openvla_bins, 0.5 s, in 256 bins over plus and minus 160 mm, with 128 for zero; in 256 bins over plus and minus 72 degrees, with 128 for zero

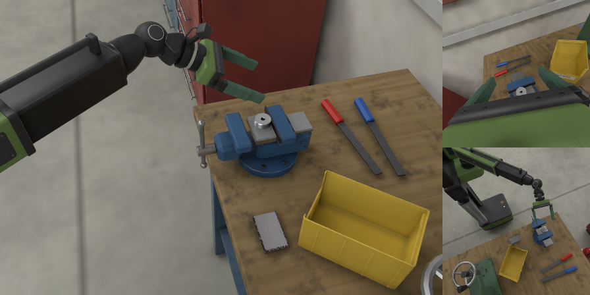R 77 -156 974, 88 27 40, 8 75 -66, 110. Camera 1776, -1 -66 -75

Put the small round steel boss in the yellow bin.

128 154 158 128 128 128 255
